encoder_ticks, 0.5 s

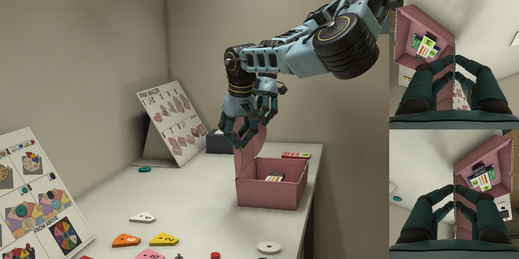R joints 56 44 -88 110 57 -60 -76, 409 -73 989, 14 29 -95, -83 55 5, 0, tips 19 -6 130, 19 8 130, -19 8 131, -19 -6 131. L joints 12 54 -38 115 55 -71 -102, 405 199 989, 15 -27 -95, 80 59 -4, 0, tips 19 7 131, 19 -7 131, -19 -8 131, -19 6 130. Torso joints 906. Base. Camera 87 1365 1263, 34 -92 -20, -94 -34 -4
2684,2545,1044,3305,2696,1364,1186,0,19,-6,130,19,8,130,-19,8,131,-19,-6,131,2190,2659,1620,3359,2676,1244,885,0,19,7,131,19,-7,131,-19,-8,131,-19,6,130,906,0,0,2048

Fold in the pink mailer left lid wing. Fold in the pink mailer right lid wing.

2617,2517,1053,3377,2479,1280,1538,1,19,4,125,19,-5,123,-19,-7,122,-19,9,123,2098,2643,1628,3454,2468,1249,1204,0,19,-3,126,19,7,124,-19,8,123,-19,-7,124,906,0,0,2048
